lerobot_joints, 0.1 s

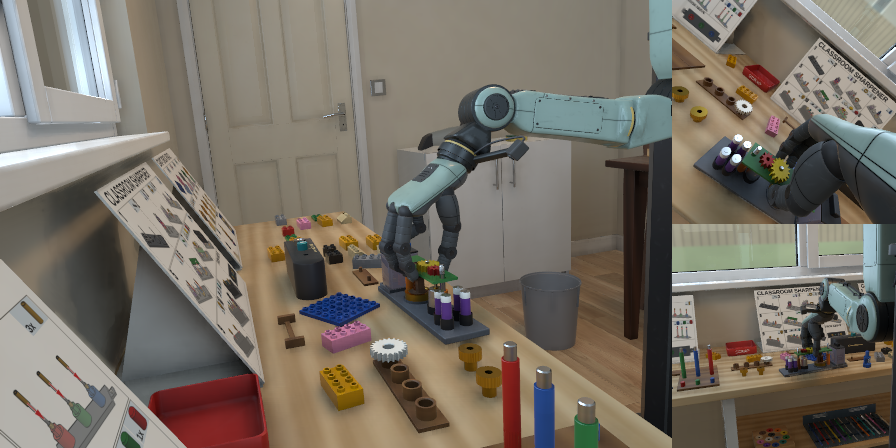R joints 20 -11 111 7 -63 -11, 497 -104 78, 3 0 -100, 98 -17 3, 36, tips 20 28 148, 31 83 150, 8 83 150, -13 51 68. Torso joints 690. Base. Camera 955 542 325, -42 -88 -21, -89 45 -9
{"j1.pos": 19.6, "j2.pos": -10.8, "j3.pos": 111.5, "j4.pos": 7.0, "j5.pos": -62.6, "j6.pos": -10.8, "grip.pos": 31, "thumb_x.pos": 19.8, "thumb_y.pos": 27.9, "thumb_z.pos": 148.3, "index_x.pos": 31.0, "index_y.pos": 82.8, "index_z.pos": 150.2, "middle_x.pos": 8.4, "middle_y.pos": 82.8, "middle_z.pos": 149.7, "ring_x.pos": -13.3, "ring_y.pos": 51.4, "ring_z.pos": 67.8, "t1.pos": 689.6, "forward.pos": 0.0, "left.pos": 0.0, "turn_left.pos": 0.0}

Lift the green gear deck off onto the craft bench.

{"j1.pos": 19.7, "j2.pos": -10.8, "j3.pos": 112.5, "j4.pos": 7.0, "j5.pos": -63.7, "j6.pos": -10.8, "grip.pos": 18, "thumb_x.pos": 20.6, "thumb_y.pos": 33.4, "thumb_z.pos": 147.2, "index_x.pos": 30.7, "index_y.pos": 79.1, "index_z.pos": 149.5, "middle_x.pos": 8.2, "middle_y.pos": 79.1, "middle_z.pos": 148.5, "ring_x.pos": -13.3, "ring_y.pos": 50.6, "ring_z.pos": 68.2, "t1.pos": 689.7, "forward.pos": 0.0, "left.pos": 0.0, "turn_left.pos": 0.0}
